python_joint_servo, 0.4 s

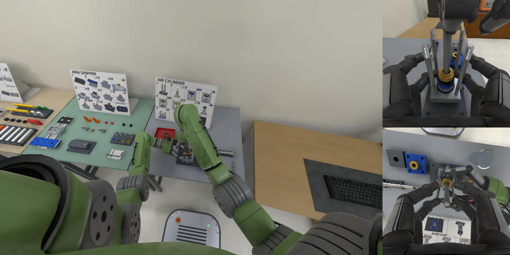R joints -38 -2 62 53 121 147 60, 441 78 183, 0 0 -100, -14 99 0, 23, tips 18 -19 146, 18 20 146, -18 19 146, -18 -19 146. L joints 19 -2 34 42 117 -129 26, 459 83 101, 0 -97 -26, -100 0 0, 73, tips 18 44 147, 18 -44 147, -18 -22 147, -18 22 146. Torso joints 809. Base. Camera 106 12 826, 58 8 -81, 14 -99 0
right.servo_j([-0.655, -0.041, 1.076, 0.926, 2.106, 2.561, 1.054])
right.gripper.move(0.023)
right.move_thumb(0.018, -0.019, 0.146)
right.move_index(0.018, 0.020, 0.146)
right.move_middle(-0.018, 0.019, 0.146)
right.move_ring(-0.018, -0.019, 0.146)
left.servo_j([0.325, -0.038, 0.599, 0.736, 2.036, -2.259, 0.457])
left.gripper.move(0.073)
left.move_thumb(0.018, 0.044, 0.147)
left.move_index(0.018, -0.044, 0.147)
left.move_middle(-0.018, -0.022, 0.147)
left.move_ring(-0.018, 0.022, 0.146)
torso.move(0.809)
base.move(0.000, 0.000, 0.000)

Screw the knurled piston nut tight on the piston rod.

right.gripper.move(0.010)
right.move_thumb(0.018, -0.013, 0.146)
right.move_index(0.018, 0.012, 0.147)
right.move_middle(-0.018, 0.013, 0.146)
right.move_ring(-0.018, -0.013, 0.146)
left.servo_j([0.325, -0.038, 0.600, 0.736, 2.036, -2.260, 0.457])
left.move_index(0.018, -0.045, 0.147)
left.move_middle(-0.018, -0.013, 0.145)
left.move_ring(-0.018, 0.015, 0.144)
